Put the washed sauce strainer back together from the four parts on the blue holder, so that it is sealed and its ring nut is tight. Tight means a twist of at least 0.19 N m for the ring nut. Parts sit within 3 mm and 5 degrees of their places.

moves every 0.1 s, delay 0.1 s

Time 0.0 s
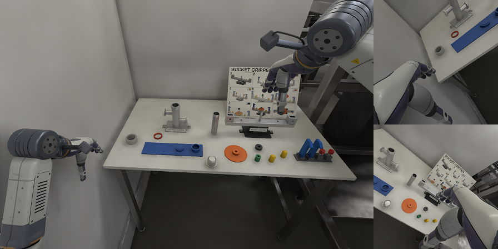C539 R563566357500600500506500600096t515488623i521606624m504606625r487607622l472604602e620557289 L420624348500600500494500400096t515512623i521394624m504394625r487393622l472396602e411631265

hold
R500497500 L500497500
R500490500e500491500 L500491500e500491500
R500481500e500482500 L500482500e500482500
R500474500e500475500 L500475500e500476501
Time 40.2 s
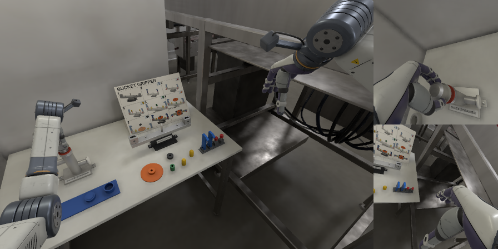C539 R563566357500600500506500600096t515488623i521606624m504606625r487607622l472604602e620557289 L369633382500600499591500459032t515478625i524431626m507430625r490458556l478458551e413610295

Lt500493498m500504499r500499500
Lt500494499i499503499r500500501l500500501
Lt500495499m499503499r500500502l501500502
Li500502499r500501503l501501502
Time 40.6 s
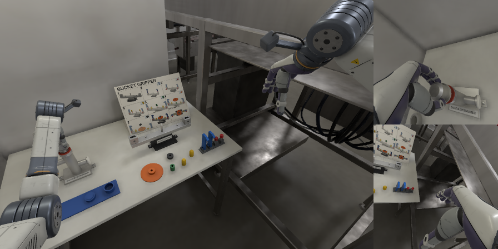C539 R563566357500600500506500600096t515488623i521606624m504606625r487607622l472604602e620557289 L369633382500600499591500459033t515479624i524431625m507430626r490458557l478459552e413611295

Lt500495499i500502500m500502499l501501502
Lr500501502l500501502
Lt500496499r500500502l500501502
L499502500t500496500r500500502
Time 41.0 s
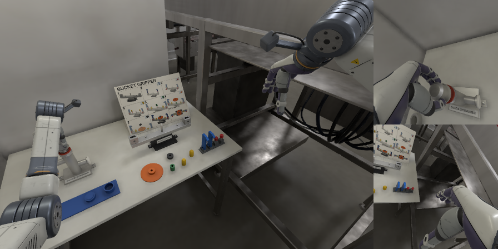C539 R563566357500600500506500600096t515488623i521606624m504606625r487607622l472604602e620557289 L369633382500600499591500459034t515479624i524431626m507430625r490459560l478460554e413611295

L498504500l501500501
L498506500t500496500l501500501
L499507501r500501501
L500507501
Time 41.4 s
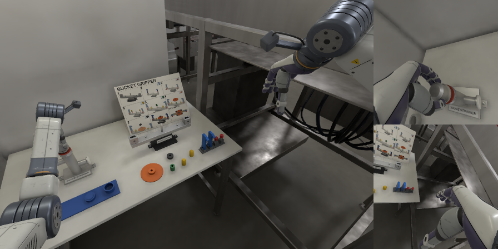C539 R563566357500600500506500600096t515488623i521606624m504606625r487607622l472604602e620557289 L369635382500600499591499459034t515480625i524431626m507430625r490459561l479460556e413611295

L501507501l500500501
hold
Lt501496499
Li499501500
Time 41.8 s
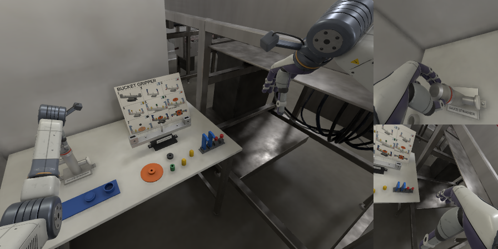C539 R563566357500600500506500600096t515488623i521606624m504606625r487607622l472604602e620557289 L369637382500600499591500459034t515480625i524431626m507430625r490460562l479460556e413611295

hold
hold
L500500500500503500500
L500500500500505500500
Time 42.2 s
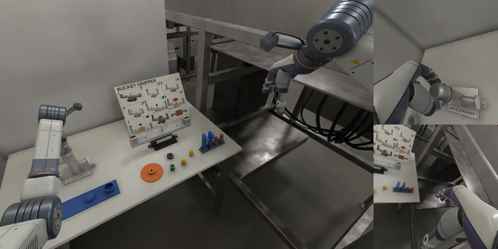C539 R563566357500600500506500600096t515488623i521606624m504606625r487607622l472604602e620557289 L369637382500600499590500457034t515480624i523431626m507430625r490460562l479460557e413611295

hold
hold
L500500500
hold
Lt499496500i500502499
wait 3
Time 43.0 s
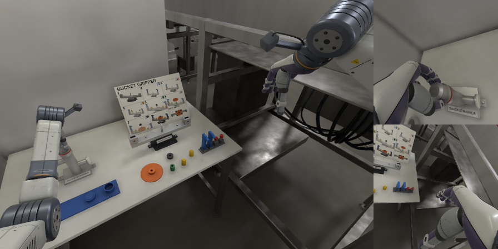C539 R563566357500600500506500600096t515488623i521606624m504606625r487607622l472604602e620557289 L369637382500600499589500455034t515480625i524431625m507430625r490460562l479460557e413612294

hold
L500501500500503500500
L500501500500506500500
hold
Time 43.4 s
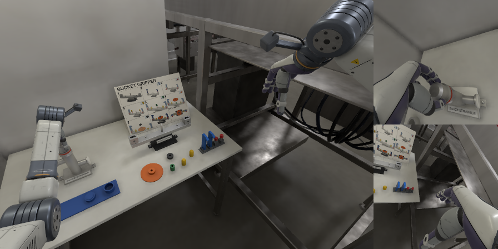C539 R563566357500600500506500600096t515488623i521606624m504606625r487607622l472604602e620557289 L369637382500600499588500453034t515480625i524431625m507430625r490460562l479460557e412612293

hold
hold
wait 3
L499501499500503500500
L499501500500505500500
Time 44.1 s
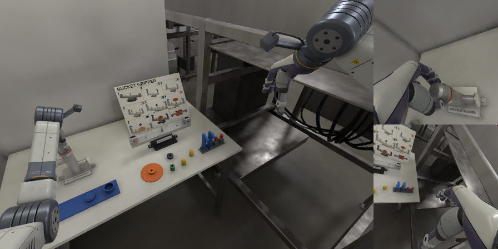C539 R563566357500600500506500600096t515488623i521606624m504606625r487607622l472604602e620557289 L369637382500600499587500450034t515480625i524431625m507430625r490460562l479460557e412612293

L499501500500505500500
hold
hold
hold
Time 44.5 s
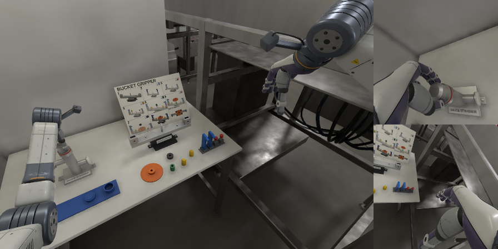C539 R563566357500600500506500600096t515488623i521606624m504606625r487607622l472604602e620557289 L369637382500600499584500445034t515480625i524431625m507430625r490460562l479460557e411613292

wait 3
Lt499498500i500501500m500501500
Lt500499500i500500501m500501500
Lt500502500i500498500m500498500
Lt500504500i500496500m500495500
Lt500506500i500492500m500492500r500500501l500500501
Lt500504500i500493500r500500502l500500502
Lt500501500
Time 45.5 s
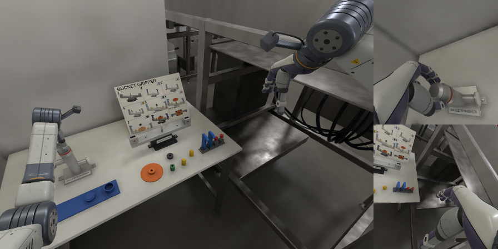C539 R563566357500600500506500600096t515488623i521606624m504606625r487607622l472604602e620557289 L369638382500600499584500445045t515485625i524425626m507424625r490460563l478460557e411613292

Lr500500502
Lr500500502l500500501
hold
hold
Ll501501501
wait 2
L498486497500492500500t500511499i500488500m500488500
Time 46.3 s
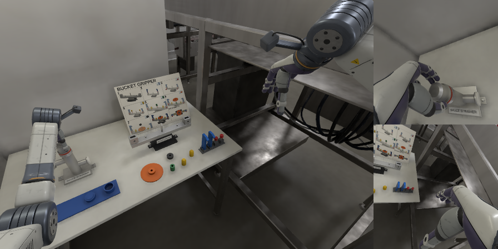C539 R563566357500600500506500600096t515488623i521606624m504606625r487607622l472604602e620557289 L369637382500600499584500445048t515485625i524422626m507422625r490460566l479461560e411613292

L496474492500485500500t500512499i500487500
L492477484501481501500
L488493475500481500500t500504500e495504493
L483509468500481500500
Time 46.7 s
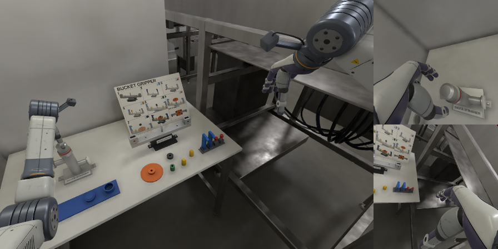C539 R563566357500600500506500600096t515488623i521606624m504606625r487607622l472604602e620557289 L366630376500600500594500466072t515497624i524410626m507410625r490460566l479461560e411612293

L479517463500481500500
L478524460499481500500
L478524460499482500500
L479524460500482500500
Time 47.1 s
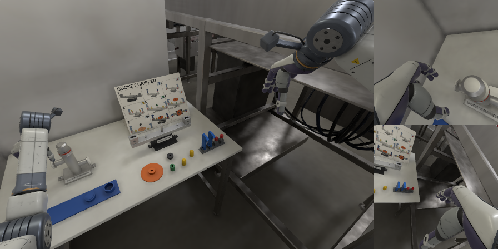C539 R563566357500600500506500600096t515488623i521606624m504606625r487607622l472604602e620557289 L357638361500600500600500492072t515497624i524409626m507410625r490460566l479461560e409618285

L479524459500481500500
L479524459500481500500
L478525459499481500500
L478524460499481500500
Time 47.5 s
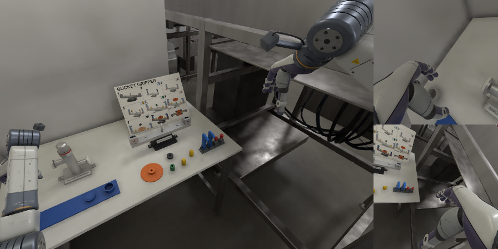C539 R563566357500600500506500600096t515488623i521606624m504606625r487607622l472604602e620557289 L349648345500600501598500518072t515497624i524409626m507410625r490460566l479461560e408624276

L479524460499481500500
L481525463500481501500
L483526467500482501500
L487528476500484500500
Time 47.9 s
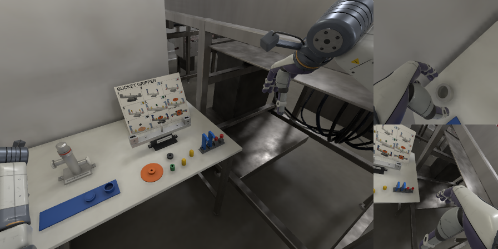C539 R563566357500600500506500600096t515488623i521606624m504606625r487607622l472604602e620557289 L341658329499600500590500543072t515497624i524409626m507410625r490460566l479461560e408627271

L492528485499486500500
L497519493499492500500
hold
hold
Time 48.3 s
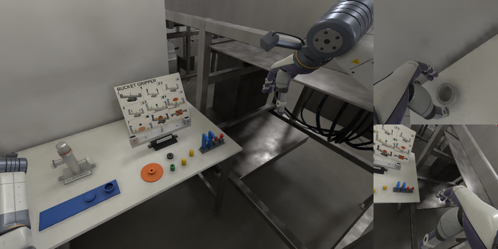C539 R563566357500600500506500600096t515488623i521606624m504606625r487607622l472604602e620557288 L339666325500600500584500554072t515497624i524409626m507410625r490460566l479461560e408627271

hold
hold
L499513500500499500500
L498526500
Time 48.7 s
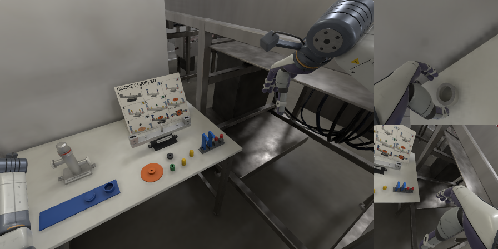C539 R563566357500600500506500600096t515488623i521606624m504606625r487607622l472604602e620557289 L338667325499600500584501554072t515497624i524409626m507410625r490460566l479461560e408627271

L499526500
L499516500501500500500
L500511500
L500510500
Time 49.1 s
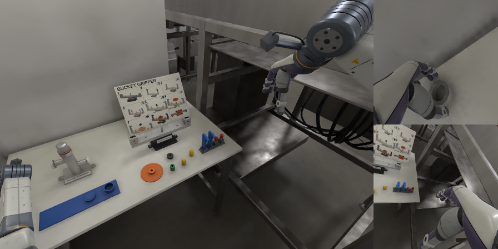C539 R563566357500600500506500600096t515488623i521606624m504606625r487607622l472604602e620557289 L338675325500600500584500555072t515497624i524409626m507410625r490460566l479461560e409627271

L500506500
hold
hold
hold
Lt500494500i500505500m500506500
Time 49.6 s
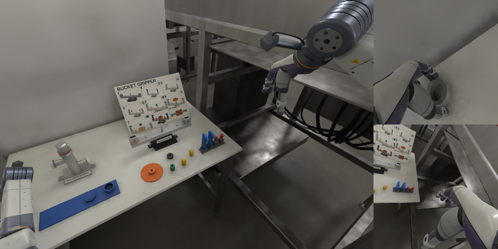C539 R563566357500600500506500600096t515488623i521606624m504606625r487607622l472604602e620557289 L338677325500600500584500555072t515497624i524409626m507410625r490460566l479461560e409627271

Lt500488500i500511500m500512500
Lt500488500i500511500m500512500
Lt500498500i500500499m500501500
Lt500495500i500499500m500501500r500500499l500499498
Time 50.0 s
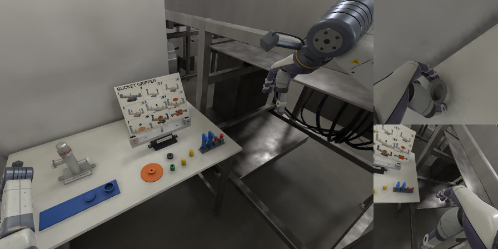C539 R563566357500600500506500600096t515488623i521606624m504606625r487607622l472604602e620557289 L338677325500600500584500554055t515489625i524419625m507419626r490460566l479461560e409627271

Lt500491499i500501500m500503499r500500497l500500497
L500499500t500489499i500504500l501500497
L500492500t500488499i500506500m499508499r500500497l501500497e496499498
L500481500m499509499r500500497
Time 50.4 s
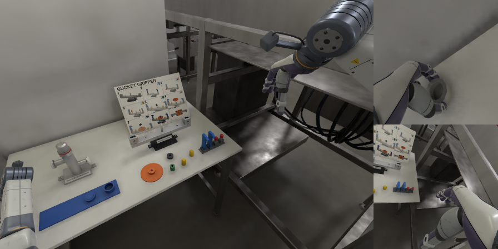C539 R563566357500600500506500600096t515488623i521606624m504606625r487607622l472604602e620557289 L338676325500600500584500554053t515486624i524419625m506418625r490460563l479461557e409627271

L500465500i499506500l500500498
L500456500r500500497l500500498
L500468500i499504499l500500498
L500487500
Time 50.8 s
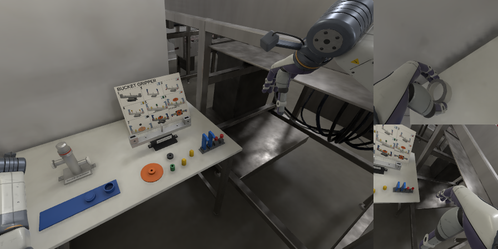C539 R563566357500600500506500600096t515488623i521606624m504606625r487607622l472604602e620557289 L338662325499600501584500555052t515487625i523420626m506419626r490460559l479461554e407626271

Lt501488498r500499498l500499498
hold
hold
L508484514500504500500t500488499m501508498r499499499l500499499
